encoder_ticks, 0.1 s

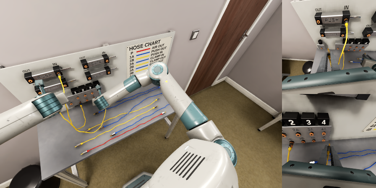R joints 103 5 -116 94 -123 78 -66, 740 3 109, 68 -19 -71, -27 -96 1, 14. L joints 131 47 -116 123 -110 75 -92, 654 273 316, 69 13 -71, 19 -98 0, 13. Torso joints 682. Base. Camera 111 124 868, 54 -38 -75, -52 -85 6
3224,2108,727,3119,651,2939,1293,14,3543,2588,723,3451,795,2900,1005,13,682,0,0,2048

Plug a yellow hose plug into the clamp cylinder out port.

3215,2050,729,3081,632,2880,1248,0,3525,2655,712,3407,785,2825,864,0,680,0,0,2048
